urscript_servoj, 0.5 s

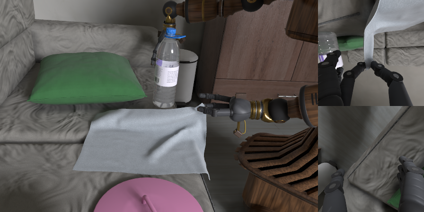R joints 55 -22 24 -12 -81 -70, 671 17 100, 0 0 -100, 0 100 0, 126, tips 0 -75 145, 23 74 147, 0 74 147, -23 74 147. L joints -54 0 113 -125 -36 35, 276 348 112, 87 48 -13, -46 87 17, 0, tips 0 7 144, 23 -77 145, 0 -7 148, -23 -77 145. Torso joints 489. Camera -64 1067 514, 52 -72 -46, -78 -61 9
servoj([0.9625, -0.3800, 0.4143, -0.2164, -1.4153, -1.2197]) # right
rq_move(0) # right
set_thumb([0.000, -0.075, 0.145]) # right
set_index([0.023, 0.074, 0.147]) # right
set_middle([0.000, 0.074, 0.147]) # right
set_ring([-0.023, 0.074, 0.147]) # right
servoj([-0.9470, -0.0040, 1.9767, -2.1764, -0.6244, 0.6058]) # left
rq_move(255) # left
set_thumb([0.000, 0.007, 0.144]) # left
set_index([0.023, -0.077, 0.145]) # left
set_middle([0.000, -0.007, 0.148]) # left
set_ring([-0.023, -0.077, 0.145]) # left
set_torso([0.489])

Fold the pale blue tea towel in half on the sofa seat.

servoj([0.9621, -0.3803, 0.4151, -0.2168, -1.4155, -1.2197]) # right
servoj([-1.0126, 0.0759, 1.9580, -1.8959, -0.8254, 1.2321]) # left
set_thumb([0.000, -0.020, 0.128]) # left
set_middle([0.000, 0.036, 0.116]) # left
set_ring([-0.023, -0.078, 0.145]) # left
